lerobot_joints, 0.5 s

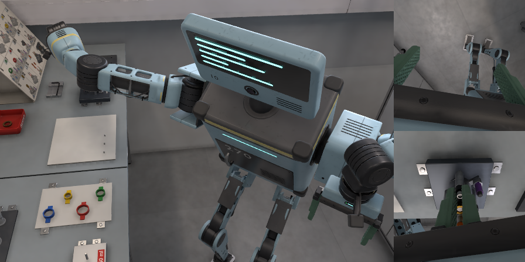R joints 137 59 80 59 69 94 98, 56 -804 88, -14 15 -98, -61 -79 -4, 9. L joints 31 128 30 129 -43 85 -133, 319 292 244, 0 0 -100, 0 -100 0, 110. Torso joints 366. Base. Camera 909 260 951, -65 -38 -66, -53 85 3
{"right_j1.pos": 137.2, "right_j2.pos": 59.2, "right_j3.pos": 80.0, "right_j4.pos": 59.0, "right_j5.pos": 68.6, "right_j6.pos": 94.0, "right_j7.pos": 97.7, "right_grip.pos": 8, "left_j1.pos": 30.7, "left_j2.pos": 128.2, "left_j3.pos": 29.6, "left_j4.pos": 129.1, "left_j5.pos": -42.8, "left_j6.pos": 85.4, "left_j7.pos": -132.7, "left_grip.pos": 100, "t1.pos": 365.9, "forward.pos": 0.0, "left.pos": 0.0, "turn_left.pos": 0.0}

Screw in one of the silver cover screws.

{"right_j1.pos": 133.7, "right_j2.pos": 60.2, "right_j3.pos": 79.4, "right_j4.pos": 58.5, "right_j5.pos": 72.3, "right_j6.pos": 96.1, "right_j7.pos": 135.2, "right_grip.pos": 22, "left_j1.pos": 30.8, "left_j2.pos": 128.2, "left_j3.pos": 29.6, "left_j4.pos": 129.1, "left_j5.pos": -42.8, "left_j6.pos": 85.4, "left_j7.pos": -132.7, "left_grip.pos": 100, "t1.pos": 365.9, "forward.pos": 0.0, "left.pos": 0.1, "turn_left.pos": 0.0}
